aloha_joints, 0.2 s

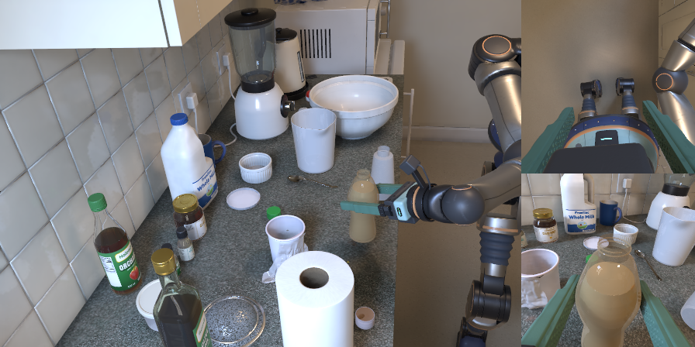R joints 64 -13 50 61 60 90 76, 450 -514 131, -47 -81 -34, -87 50 0, 63. L joints 131 1 -79 64 125 -115 76, 347 -24 372, 0 0 -100, 0 -100 0, 80. Torso joints 353. Camera 1253 -446 736, -79 -27 -55, -25 96 -10
[2.290, 0.016, -1.371, 1.119, 2.189, -2.016, 1.323, 1.00, 1.122, -0.223, 0.881, 1.069, 1.040, 1.575, 1.321, 0.79, 0.353]

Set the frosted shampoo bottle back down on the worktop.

[2.285, 0.023, -1.372, 1.134, 2.189, -2.009, 1.329, 1.00, 1.066, -0.175, 0.749, 1.068, 1.161, 1.639, 1.292, 0.67, 0.356]
